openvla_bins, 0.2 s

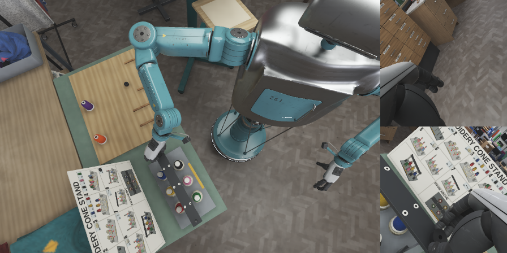R -130 115 745, 3 30 95, -71 68 -19, 19, tips 15 30 124, 21 64 126, 4 64 125. L 636 243 893, 3 31 95, 28 -92 29, 96, tips 15 12 123, 21 -106 124, 4 -106 125. Base. Camera 928, -3 -31 -95

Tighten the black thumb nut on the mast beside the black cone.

127 129 128 131 152 205 13 128 128 128 128 128 128 128 128 128 128 128 128 128 128 128 255 128 128 128 128 128 128 128 128 128 128 128 128
